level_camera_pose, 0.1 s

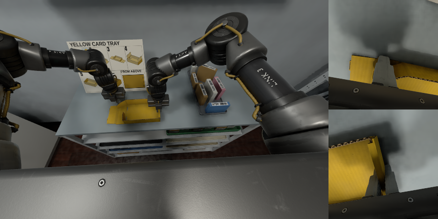R -31 564 348, 0 100 0, 100 0 7, 9. L -276 560 395, 0 100 0, 100 0 8, 0. Base. Head -3 58. Camera 581, 0 85 53, 100 0 0
R492641337500600500600500507009 L431640349500600500600500508000 B500500500 E500500

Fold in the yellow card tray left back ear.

R492643337500600500600500507000 L432640345500600500600500508000
